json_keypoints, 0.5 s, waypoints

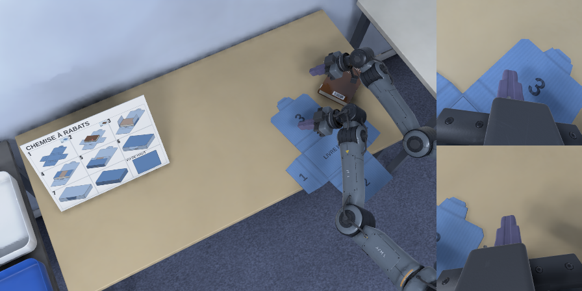R 801 -267 69, 62 33 -71, 47 -88 0, 0. L 682 -51 66, 62 34 -71, 48 -88 0, 0. Base. Camera 377 716 1520, 30 -31 -90, -72 -69 0
{"right": {"points": [726.7, -306.8, 154.0, 796.5, -258.4, 68.7, 805.9, -276.1, 68.7]}, "left": {"points": [607.3, -91.8, 150.8, 686.8, -60.0, 66.1, 677.2, -42.4, 66.1]}, "base": [0.0, 0.0, 0.000]}

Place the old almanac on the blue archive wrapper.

{"right": {"points": [726.5, -306.4, 153.7, 796.2, -258.0, 68.3, 805.6, -275.6, 68.3]}, "left": {"points": [606.9, -91.5, 150.7, 686.4, -59.8, 66.0, 676.8, -42.2, 66.0]}, "base": [0.0, 0.0, -0.244]}
